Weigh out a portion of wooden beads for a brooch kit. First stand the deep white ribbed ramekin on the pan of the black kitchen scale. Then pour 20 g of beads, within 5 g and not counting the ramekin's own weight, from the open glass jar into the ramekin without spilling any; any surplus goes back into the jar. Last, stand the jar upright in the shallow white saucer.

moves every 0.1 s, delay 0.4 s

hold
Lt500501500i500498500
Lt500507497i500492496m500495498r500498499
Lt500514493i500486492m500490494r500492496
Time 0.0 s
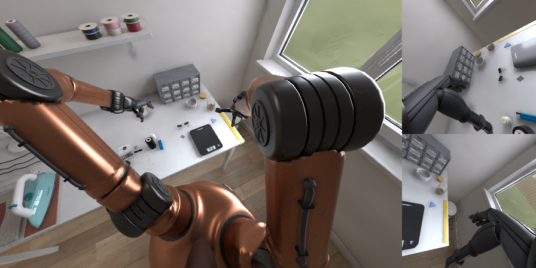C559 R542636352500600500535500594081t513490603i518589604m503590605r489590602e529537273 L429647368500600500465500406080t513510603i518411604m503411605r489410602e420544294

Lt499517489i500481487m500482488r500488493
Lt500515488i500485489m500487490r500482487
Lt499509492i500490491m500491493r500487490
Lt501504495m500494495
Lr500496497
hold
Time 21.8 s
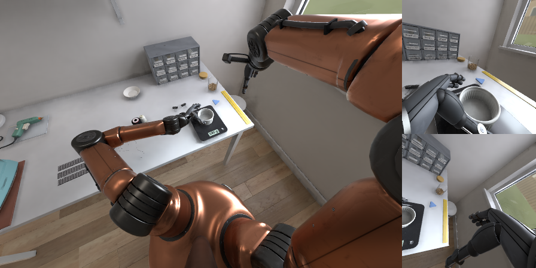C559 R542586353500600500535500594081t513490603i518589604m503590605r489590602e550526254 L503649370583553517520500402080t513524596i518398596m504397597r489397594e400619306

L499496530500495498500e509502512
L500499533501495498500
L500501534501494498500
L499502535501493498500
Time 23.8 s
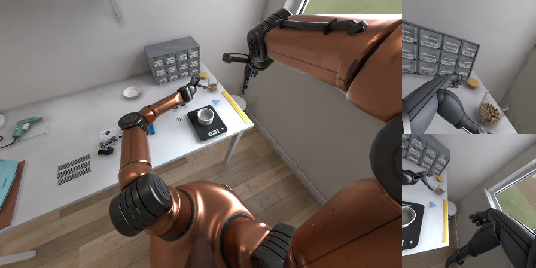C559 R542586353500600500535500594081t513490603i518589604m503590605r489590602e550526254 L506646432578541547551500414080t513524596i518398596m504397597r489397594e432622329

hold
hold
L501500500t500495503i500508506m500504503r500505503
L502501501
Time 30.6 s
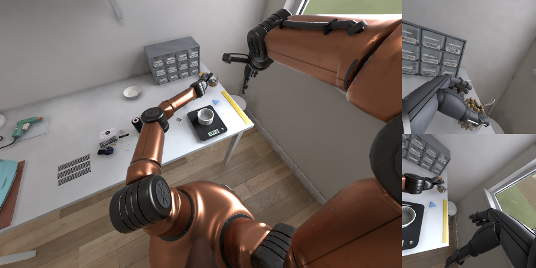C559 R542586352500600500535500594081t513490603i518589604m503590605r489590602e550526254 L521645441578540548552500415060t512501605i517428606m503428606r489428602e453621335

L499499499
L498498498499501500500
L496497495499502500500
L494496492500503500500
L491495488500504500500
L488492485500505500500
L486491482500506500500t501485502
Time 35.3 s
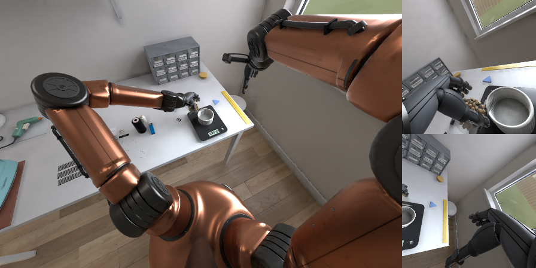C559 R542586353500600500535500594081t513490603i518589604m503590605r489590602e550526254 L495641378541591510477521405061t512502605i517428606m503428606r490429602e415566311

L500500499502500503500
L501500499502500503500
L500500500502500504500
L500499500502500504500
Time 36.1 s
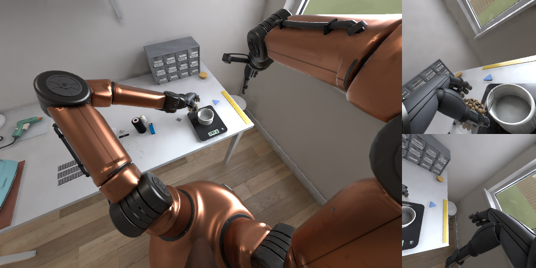C559 R542586352500600500535500594081t513490603i518589604m503590605r489590602e550526254 L495642378534593514475523406061t512502605i517428606m503428606r490429602e417565312

L501500499502500504500
L500500499502500504500
L500499499502500504500
L500499499502500504500
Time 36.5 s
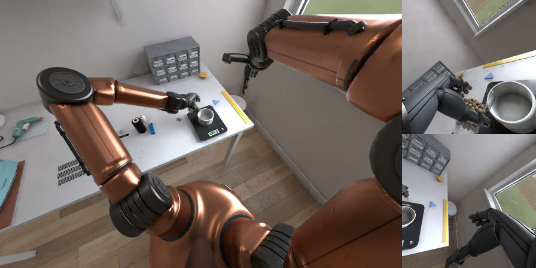C559 R542586353500600500535500594081t513490603i518589604m503590605r489590602e550526254 L495642378528595517474524407061t512502605i517428606m504429606r490429602e419564313

L501499499502500504500
hold
L500499500501500502500
hold
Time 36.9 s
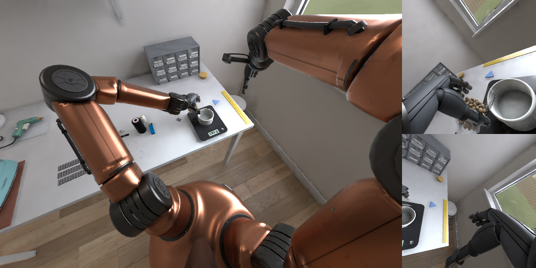C559 R542586353500600500535500594081t513490603i518589604m503590605r489590602e550526254 L495643378523595519473525407061t513502605i517428606m504429606r489430602e421563314

hold
hold
hold
hold
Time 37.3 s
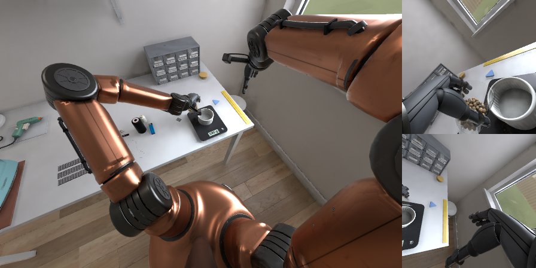C559 R542586353500600500535500594081t513490603i518589604m503590605r489590602e550526254 L495643378519596521472526408061t513502605i517428606m504429606r489430602e422562314

L500499499500500501500t498474501i499510500m501515496r500503500
Lt498472501i499511500
L500499499501500502500t498471500i500512500m500516496
Lr501503499
L501498499501501502500
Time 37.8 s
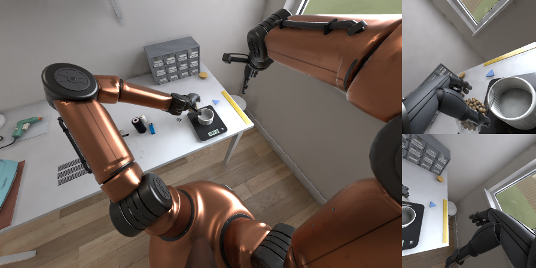C559 R542586353500600500535500594081t513490603i518589604m503590605r489590602e550526254 L495643378519596521472526408061t513502605i517428606m504429606r489430602e422562314

L501498499502501502500
L500499499502500502500
L500499499501500503500
L501499499501500503500
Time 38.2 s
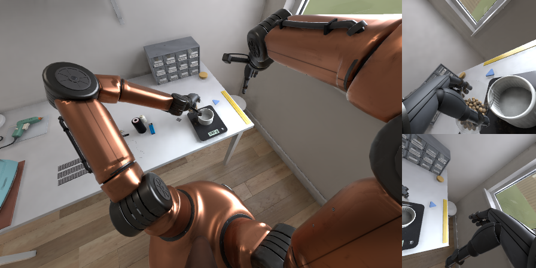C559 R542586353500600500535500594081t513490603i518589604m503590605r489590602e550526254 L495643378517596522471526408060t513501606i517429606m504428606r490430602e423562315

L501499500502500503500
hold
L500499499501501502500
L500499499501500503500
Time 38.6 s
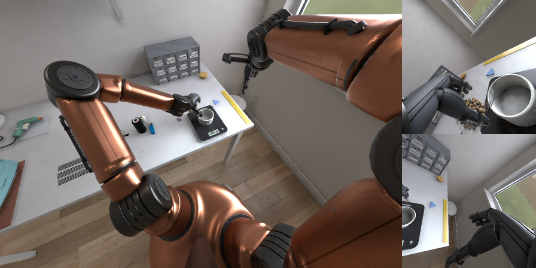C559 R542586352500600500535500594081t513490603i518589604m503590605r489590602e550526254 L496643378513596524469527409060t513501606i517429606m503428606r490430602e424561315

L500498499501500503500
L500498499501500502500
L500498499501500502500
hold
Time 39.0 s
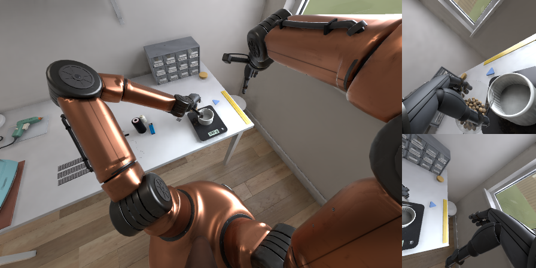C559 R542586353500600500535500594081t513490603i518589604m503590605r489590602e550526254 L496643378510596526468528410060t513501606i517429606m503428606r490430602e425561315

L500499500501500501500
hold
Lt499473500i499513499m501517495r500503500
hold
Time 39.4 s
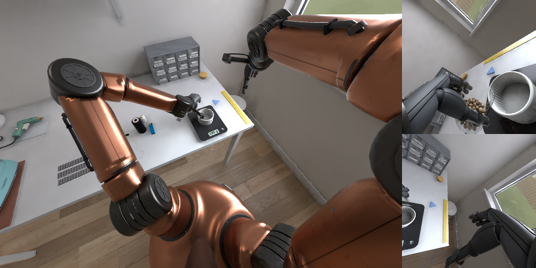C559 R542586353500600500535500594081t513490603i518589604m503590605r489590602e550526254 L496643377507596527467528410060t513501606i517429606m504428606r490430602e426560316

hold
hold
hold
hold
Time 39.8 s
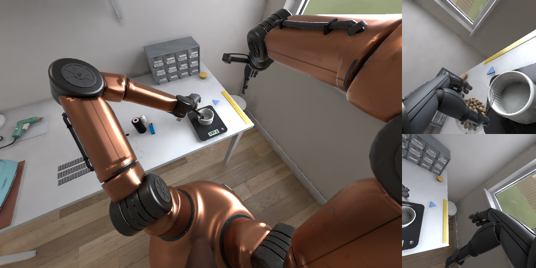C559 R542586353500600500535500594081t513490603i518589604m503590605r489590602e550526254 L495643377507596528467529410060t513501606i517429606m504429606r490430602e426560316

Li500512499
hold
hold
hold
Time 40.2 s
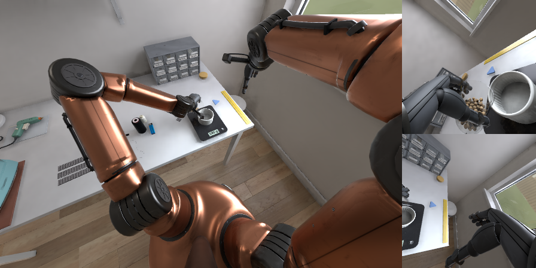C559 R542586353500600500535500594081t513490603i518589604m503590605r489590602e550526254 L495643377507596528467529410060t513501606i517429606m504429605r490430602e426560316

hold
hold
hold
L500499499501500501500
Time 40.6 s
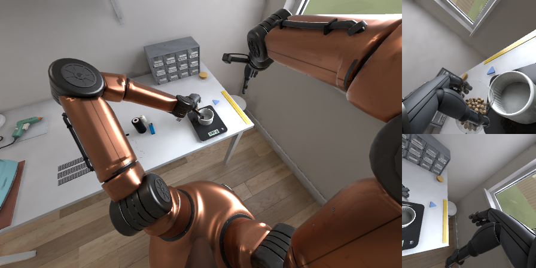C559 R542586353500600500535500594081t513490603i518589604m503590605r489590602e550526254 L495643377507596528467529410060t513501605i517429606m504429605r490430602e426560316

hold
L501499499501501502500
hold
L501498499501500502500
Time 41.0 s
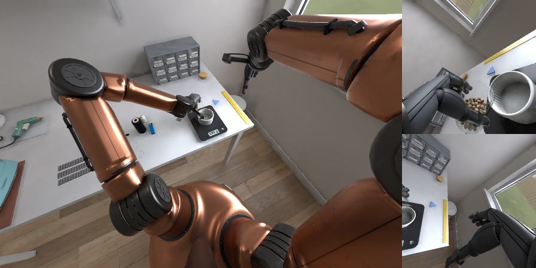C559 R542586353500600500535500594081t513490603i518589604m503590605r489590602e550526254 L495643378506596528467529410060t513501605i517429606m504429605r490430602e426560316

L501499499501500503500
L501499499501500503500
L501498500501500503500
L501498499501500503500
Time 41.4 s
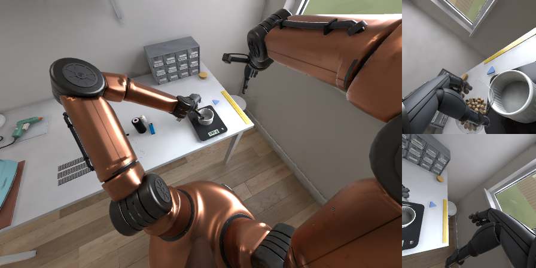C559 R542586353500600500535500594081t513490603i518589604m503590605r489590602e550526254 L496643377505595530466529411060t513501605i517429606m504429605r490430602e427560316

L501498499502500503500
L501499499
L501500500501500502500
L501499500501500503500
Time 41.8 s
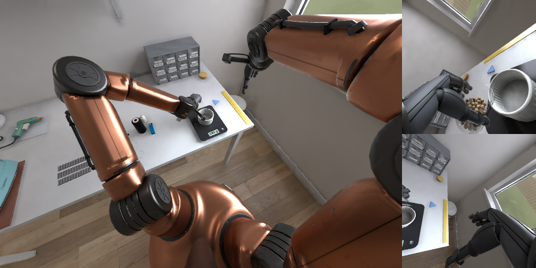C559 R542586353500600500535500594081t513490603i518589604m503590605r489590602e550526254 L496643377500595531464529411060t513501605i517429606m504429605r490430602e429560317

L501498499501500503500
L501498499501500502500
L500499499501500502500
L500500499501500502500e499504502
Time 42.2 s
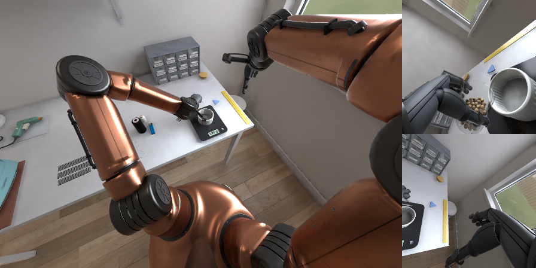C559 R542586353500600500535500594081t513490603i518589604m503590605r489590602e550526254 L496643377497594533463530412060t513501605i517429606m504429605r490430602e430560317

Le499504502
hold
hold
hold
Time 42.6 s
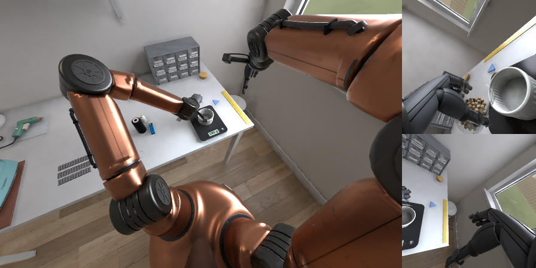C559 R542586353500600500535500594081t513490603i518589604m503590605r489590602e550526254 L496643377494594534462530412060t513501605i517429606m504429605r490430602e431559318

hold
hold
hold
hold
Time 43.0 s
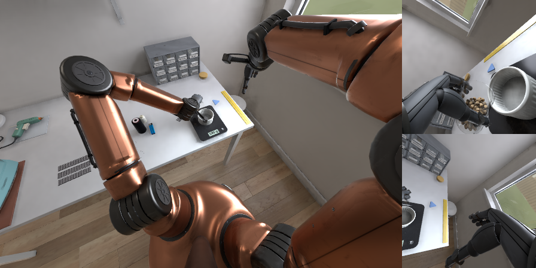C559 R542586353500600500535500594081t513490603i518589604m503590605r489590602e550526254 L496643377493594535462530412060t513501605i517429606m504429605r490430602e431560318

hold
L501498500501500501500
hold
L500499499501500502500
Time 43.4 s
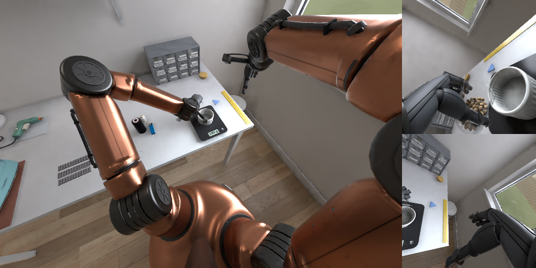C559 R542586353500600500535500594081t513490603i518589604m503590605r489590602e550526254 L496643377493594535462530412060t513501605i517429606m504429605r490430602e431560318

L500499499501500502500
L501498499501500502500
L501498499501500502500
L501499499501500502500
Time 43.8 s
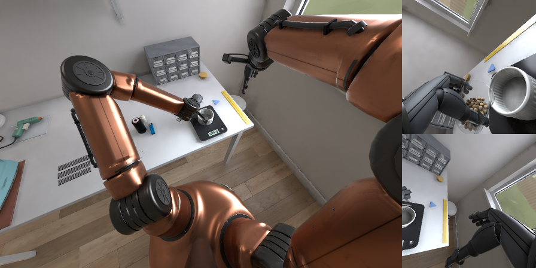C559 R542586353500600500535500594081t513490603i518589604m503590605r489590602e550526254 L496643377492593535462530413060t513501605i517429606m504429605r490430602e431560319

L501499499501500502500
L500498499501500503500
L500498499501500503500
L501499499501500502500
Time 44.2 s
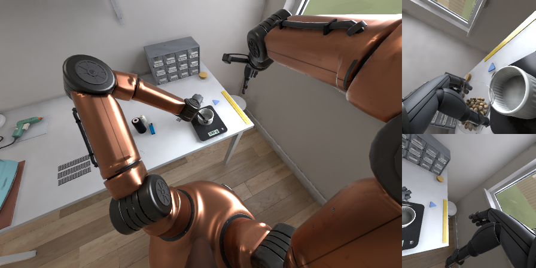C559 R542586353500600500535500594081t513490603i518589604m503590605r489590602e550526254 L497643377490592537461530413060t513501605i517429606m504429605r490430602e432560319

L501499499501500502500
L501499499502500503500
hold
L501499499501500502500t500473500
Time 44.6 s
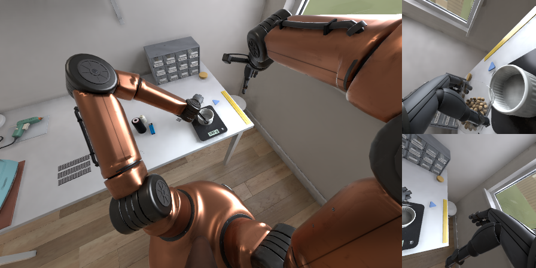C559 R542586353500600500535500594081t513490603i518589604m503590605r489590602e550526254 L497643377486591538460530414060t513501605i517429606m504429605r490430602e434560320

hold
L501498499501500502500
hold
hold
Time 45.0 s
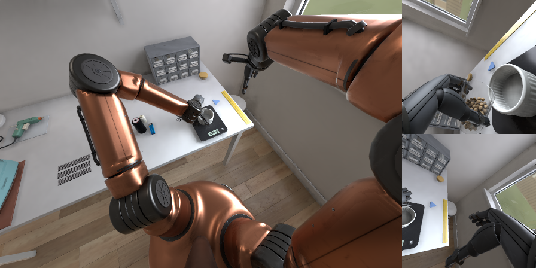C559 R542586353500600500535500594081t513490603i518589604m503590605r489590602e550526254 L497643377484590540459531414060t513501605i517429606m504429605r490431602e435560320

L500499500
hold
hold
L500498499500500501500
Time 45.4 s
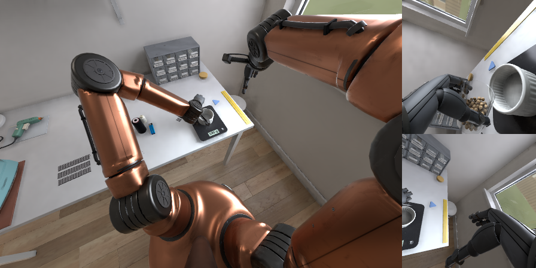C559 R542586353500600500535500594081t513490603i518589604m503590605r489590602e550526254 L497643377482589541458531414059t514502605i517429606m504429605r490431602e436560321

hold
L501499499501500501500
L501499500501500502500
L501499500501500502500t498472500r500503500
L501499499501500502500
L501499499501500502500
L500499499501500502500
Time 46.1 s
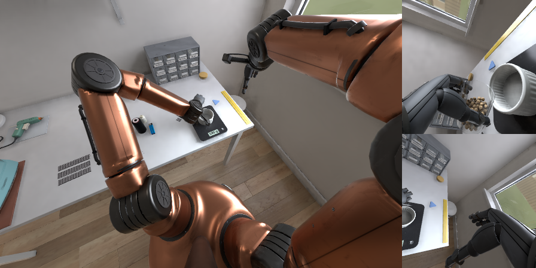C559 R542586353500600500535500594081t513490603i518589604m503590605r489590602e550526254 L497642377481589541458531414059t514502605i517429606m504429605r490431602e436560321

L500499499501500502500
L501499499501500502500
L502499499501500502500
L502499499501500502500
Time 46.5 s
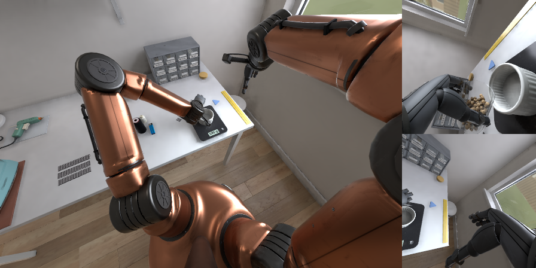C559 R542586353500600500535500594081t513490603i518589604m503590605r489590602e550526254 L497643377478588542457531415059t514502605i517429606m504429605r490431602e438560321

L501500499501500502500t497472500i500511499m500516495
L500500499501500502500
L500499499501500502500
L500498499501500502500
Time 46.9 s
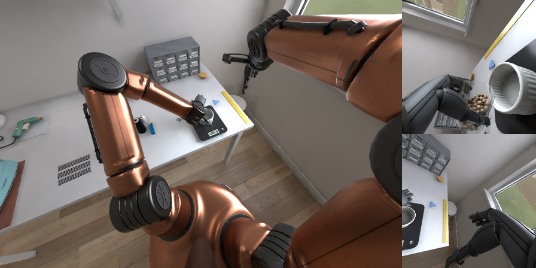C559 R542586353500600500535500594081t513490603i518589604m503590605r489590602e550526254 L498643376476587544456531415059t514502605i517429606m504429605r490431602e439560322

hold
L501499500
L501499500500500501500
hold
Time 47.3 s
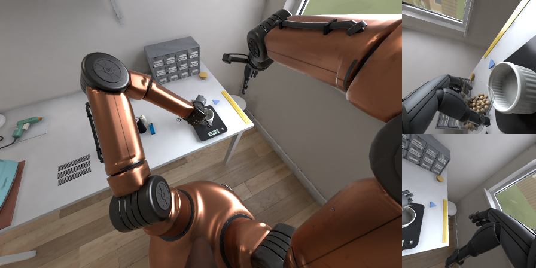C559 R542586352500600500535500594081t513490603i518589604m503590605r489590602e550526254 L498643376473585545456531416059t513502605i517429606m504429605r490431602e440561323

hold
hold
hold
hold
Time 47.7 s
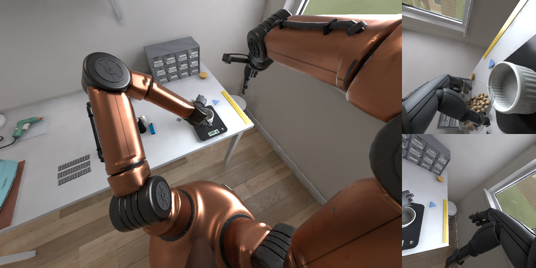C559 R542586352500600500535500594081t513490603i518589604m503590605r489590602e550526254 L498643376472585545455530416059t513502605i517429606m504429605r490431602e441561323

hold
hold
L501499499501500501500t496472500
L502499499
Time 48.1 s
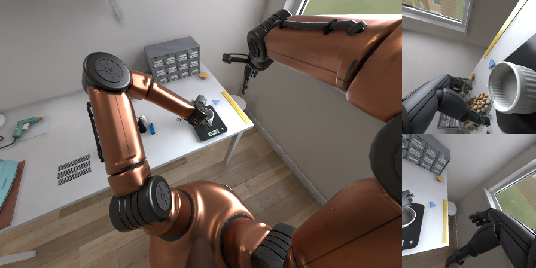C559 R542586353500600500535500594081t513490603i518589604m503590605r489590602e550526254 L498643376472585545455530416059t513502605i517429606m504429605r490431602e441561323

L502499499501500501500
L502499499
L502499499501500502500
L502499499
L502499498500500502500
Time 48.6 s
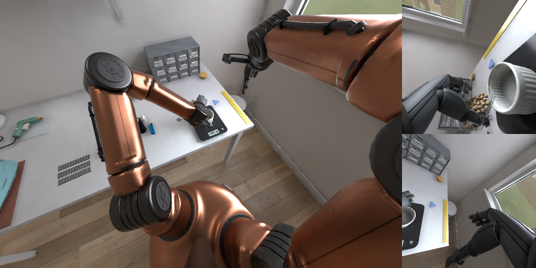C559 R542586353500600500535500594081t513490603i518589604m503590605r489590602e550526254 L498643376471584546455531416059t512502605i517429606m504429605r490431602e441561323

L501499498501500502500
L501499498
L502499499500500501500
L502499499500500502500
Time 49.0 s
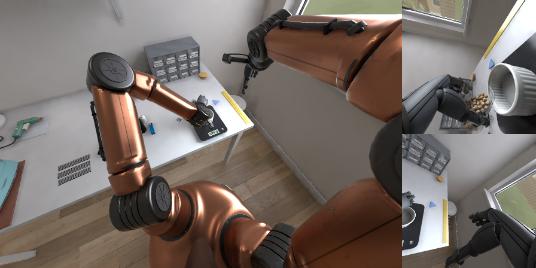C559 R542586353500600500535500594081t513490603i518589604m503590605r489590602e550526254 L499643376470583547454530416059t512502605i517429606m504429605r490431602e443561324

hold
L501499499501500501500
hold
hold
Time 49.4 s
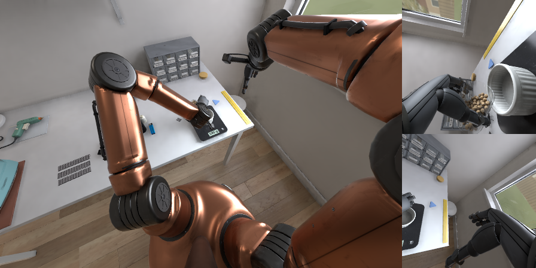C559 R542586353500600500535500594081t513490603i518589604m503590605r489590602e550526254 L500643376468582547454530417059t512502605i517429606m504429605r490431602e444561324

Lt498472500
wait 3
L500498499
L500498499501500501500
L500499499501500502500
L501499499
L501499499501500501500
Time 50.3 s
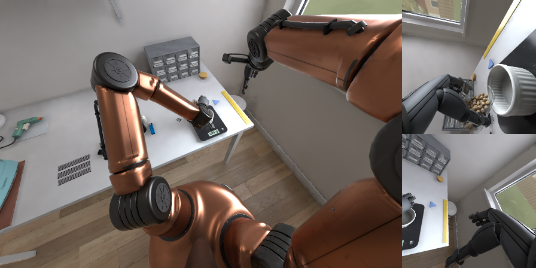C559 R542586353500600500535500594081t513490603i518589604m503590605r489590602e550526254 L500643375467581548453530417059t512502605i517429606m504429605r490431602e445561325

L501498499501500502500
Le500503501
L501498500501500502500t499472500
hold
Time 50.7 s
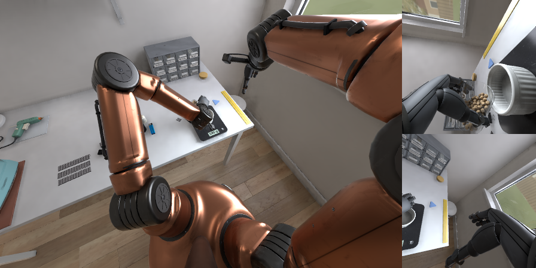C559 R542586352500600500535500594081t513490603i518589604m503590605r489590602e550526254 L500643375466580549453530417059t512502605i517429606m504429605r490431602e445561325

L501499499501500501500
L500499499501500501500
L500499499
L500499499500500501500
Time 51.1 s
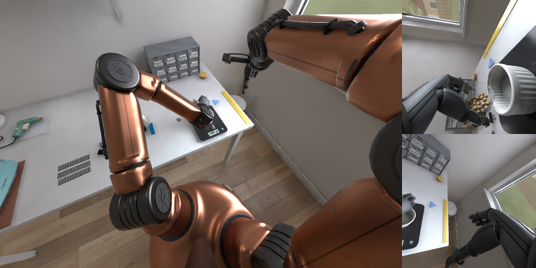C559 R543586353500600500535500594081t513490603i518589604m503590605r489590602e550526254 L500642375464579550452530418059t512502605i517429606m504429605r490431602e446562325

hold
hold
hold
L501499500500500501500
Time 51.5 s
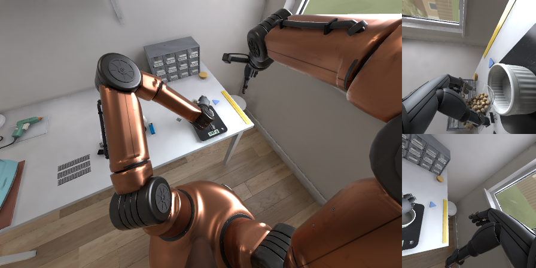C559 R542586353500600500535500594081t513490603i518589604m503590605r489590602e550526254 L500642375463578551452530418059t513502605i517429606m504429605r490431602e446562326

hold
L501499499501500501500
L501499499501500501500
L501499499501500501500
L500499500501500502500
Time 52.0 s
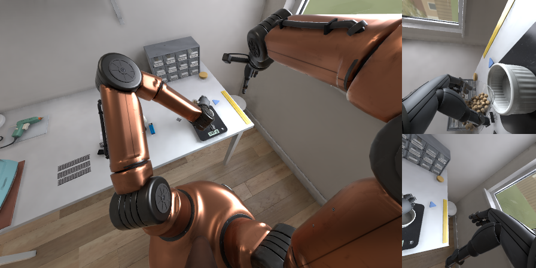C559 R542586353500600500535500594081t513490603i518589604m503590605r489590602e550526254 L500642375462577550451530418059t513502605i517429606m504429605r490431602e447562326

hold
L501499499
L501499499501500501500
L501499499501500502500
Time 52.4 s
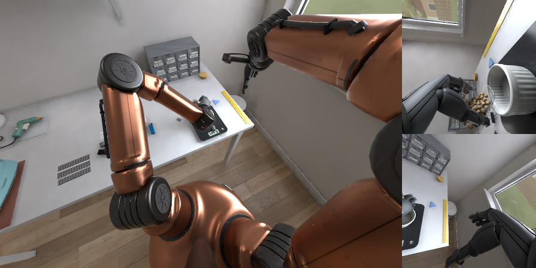C559 R542586353500600500535500594081t513490603i518589604m503590605r489590602e550526254 L501642375461576551451530418059t513502605i517429606m504429605r490431602e448563326

hold
hold
hold
hold
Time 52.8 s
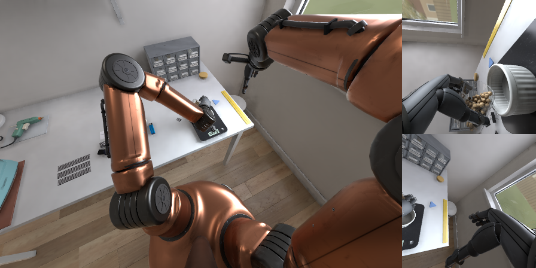C559 R542586353500600500535500594081t513490603i518589604m503590605r489590602e550526254 L501642375460575552450530418059t513502605i517429606m504429605r490431602e448563326

hold
hold
hold
hold
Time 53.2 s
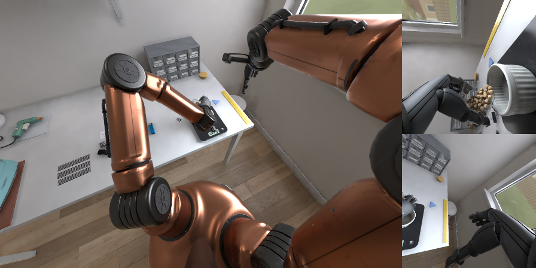C559 R542586353500600500535500594081t513490603i518589604m503590605r489590602e550526254 L501642375459575552450530419059t513502605i517429606m504429605r490431602e449563327

hold
hold
hold
hold
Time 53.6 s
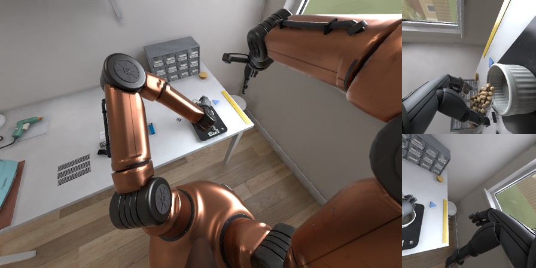C559 R542586353500600500535500594081t513490603i518589604m503590605r489590602e550526254 L501642375459575552450530419059t513502605i517429606m504429605r490431602e449563327

hold
hold
hold
hold
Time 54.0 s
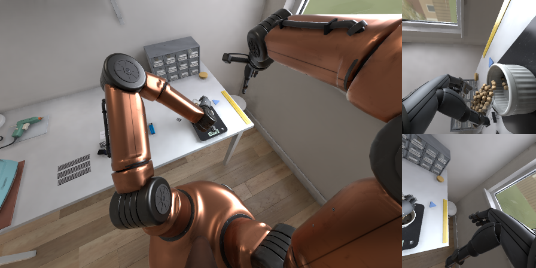C559 R542586353500600500535500594081t513490603i518589604m503590605r489590602e550526254 L501642375459575552450530419059t513502605i517429606m504429605r490431602e449563327

Lt501468499i500513499m500515498r500505500
hold
hold
hold
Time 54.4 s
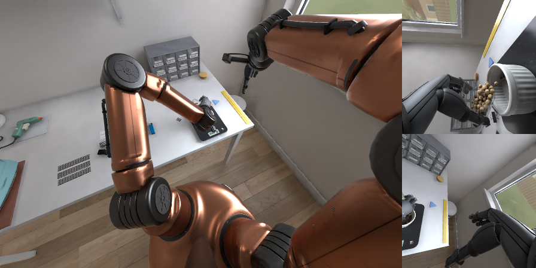C559 R542586353500600500535500594081t513490603i518589604m503590605r489590602e550526254 L501642375459575552450530419059t513502605i517429606m504429605r490431602e449563327

hold
hold
hold
hold
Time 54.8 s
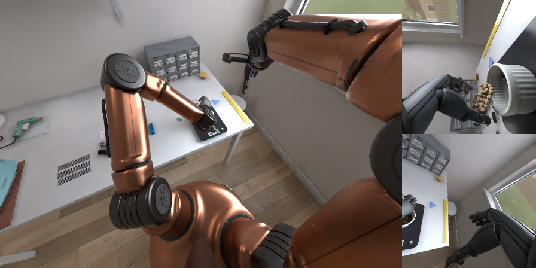C559 R542586353500600500535500594081t513490603i518589604m503590605r489590602e550526254 L501642375459575552450530419059t515501606i518429606m504429606r490432602e449563327

hold
hold
hold
hold
